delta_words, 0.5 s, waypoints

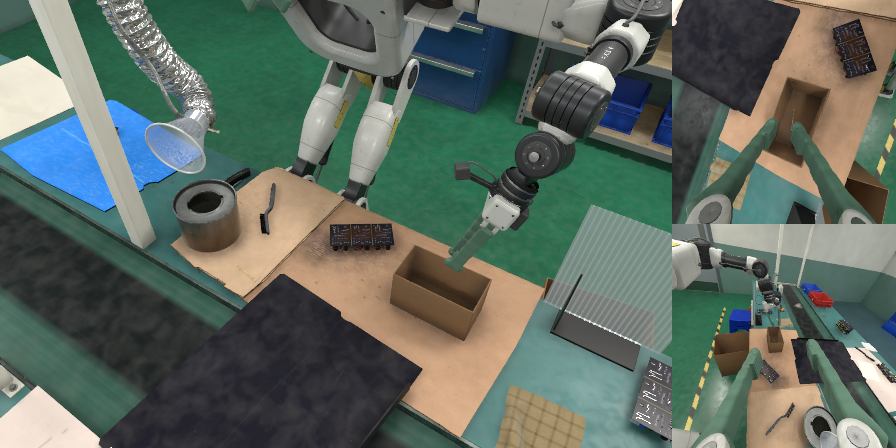R -129 408 977, 60 40 -70, -62 -32 -72, 70. L 225 732 619, -42 90 -9, 36 26 90, 22. Camera 1658, 0 72 69, 100 0 0

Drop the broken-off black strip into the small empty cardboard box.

R right 0 L right 4 up 37 away 1 tipaway 1 open 48
